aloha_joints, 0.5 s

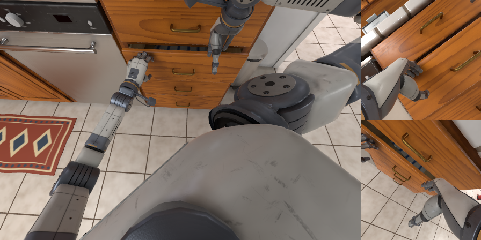R joints 57 112 -49 138 86 -83 76, 268 -350 757, -22 21 -95, 67 -68 -30, 96, tips 15 -12 123, 21 106 124, 4 106 125, -13 107 122, -28 105 102. L joints 41 1 -67 66 24 2 14, 497 -228 635, 41 -64 -65, -35 55 -76, 54, tips 15 -12 124, 21 -82 126, 4 -81 125, -13 -82 122, -27 -84 109. Torso joints 320. Camera 82 -38 1086, 28 -25 -93, -67 -75 0
[0.716, 0.019, -1.178, 1.151, 0.419, 0.030, 0.239, 0.57, 0.015, -0.012, 0.124, 0.021, -0.082, 0.126, 0.004, -0.081, 0.125, -0.013, -0.082, 0.122, -0.027, -0.084, 0.109, 0.991, 1.958, -0.853, 2.400, 1.504, -1.451, 1.323, 1.00, 0.015, -0.012, 0.123, 0.021, 0.106, 0.124, 0.004, 0.106, 0.125, -0.013, 0.107, 0.122, -0.028, 0.105, 0.102, 0.320]

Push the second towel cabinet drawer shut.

[0.796, -0.127, -1.197, 0.895, 0.427, 0.107, 0.259, 0.57, 0.015, -0.013, 0.125, 0.021, -0.082, 0.125, 0.004, -0.081, 0.125, -0.013, -0.085, 0.122, -0.028, -0.084, 0.109, 0.989, 1.956, -0.856, 2.396, 1.503, -1.449, 1.320, 1.00, 0.015, -0.012, 0.123, 0.021, 0.106, 0.124, 0.004, 0.106, 0.125, -0.013, 0.106, 0.122, -0.028, 0.104, 0.102, 0.320]
